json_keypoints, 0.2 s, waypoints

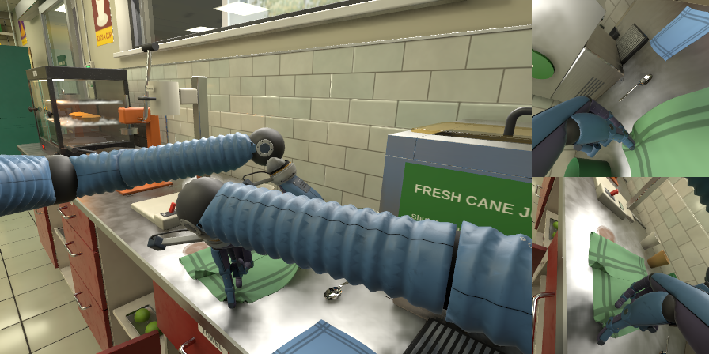R 553 246 915, 8 -16 -98, 78 62 -3, 28, tips 15 9 144, 14 70 142, 6 35 79, -9 31 70. L 755 247 958, 12 11 -99, -37 93 6, 0, tips 16 -35 144, 15 -50 141, 7 -37 71, -9 -36 58. Camera 224 -176 1301, 67 69 -27, 72 -70 1
{"right": {"points": [543.4, 264.5, 1033.6, 534.5, 230.8, 916.2, 572.3, 260.9, 914.7], "thumb": [15.5, 9.2, 144.0], "index": [14.5, 69.9, 141.5], "middle": [6.0, 35.0, 79.4], "ring": [-8.8, 31.3, 70.4]}, "left": {"points": [740.9, 233.4, 1076.8, 751.0, 256.4, 959.0, 758.4, 237.9, 957.8], "thumb": [15.7, -35.0, 143.8], "index": [14.8, -49.6, 141.5], "middle": [6.6, -37.4, 71.1], "ring": [-8.9, -35.7, 57.5]}}

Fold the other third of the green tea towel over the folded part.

{"right": {"points": [546.1, 267.1, 1030.7, 542.4, 237.6, 913.3, 568.0, 258.0, 911.9], "thumb": [14.5, 21.2, 145.0], "index": [14.5, 58.9, 142.6], "middle": [6.1, 34.6, 79.8], "ring": [-8.8, 31.3, 70.5]}, "left": {"points": [740.9, 233.4, 1076.8, 751.1, 256.4, 959.1, 758.5, 237.8, 957.8], "thumb": [15.7, -53.7, 140.8], "index": [17.2, -33.7, 134.2], "middle": [7.2, -37.4, 67.6], "ring": [-8.9, -35.6, 57.5]}}
